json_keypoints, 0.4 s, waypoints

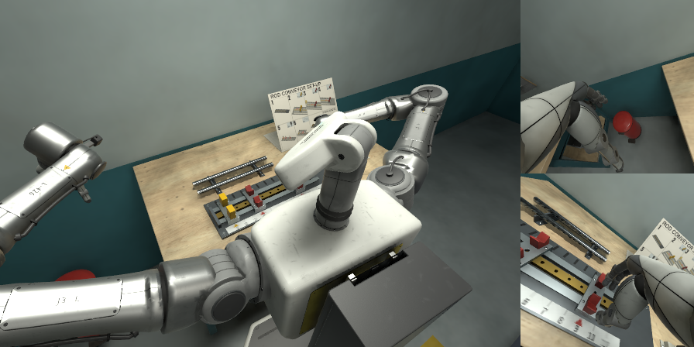R 470 -234 108, 1 0 -100, 100 5 1, 50, tips 13 17 134, 26 83 136, 7 84 135, -11 44 68. L 526 512 299, 0 0 -100, -82 -57 0, 104, tips 9 10 133, 25 -112 135, 7 -113 135, -11 -113 131. Base. Camera -172 264 815, 67 -33 -66, -44 -90 -1
{"right": {"points": [469.9, -233.7, 227.9, 435.6, -235.6, 107.7, 505.4, -231.9, 108.1], "thumb": [13.1, 17.3, 133.9], "index": [26.3, 83.2, 135.7], "middle": [7.2, 83.6, 135.3], "ring": [-10.8, 43.6, 67.7]}, "left": {"points": [525.6, 512.2, 418.8, 475.0, 476.9, 298.7, 576.5, 547.7, 299.0], "thumb": [8.8, 10.0, 133.1], "index": [24.9, -112.4, 134.9], "middle": [6.5, -112.6, 135.3], "ring": [-11.3, -113.3, 131.3]}, "base": [0.0, 0.0, 0.000]}

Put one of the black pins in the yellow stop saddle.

{"right": {"points": [492.4, -377.9, 250.3, 457.8, -372.3, 130.4, 526.5, -383.3, 130.3], "thumb": [13.1, 18.3, 133.9], "index": [25.2, 83.5, 135.7], "middle": [7.2, 83.9, 135.3], "ring": [-10.8, 43.1, 71.0]}, "left": {"points": [525.3, 511.4, 419.3, 474.8, 476.2, 299.1, 576.3, 546.9, 299.4], "thumb": [8.8, 9.9, 133.1]}}
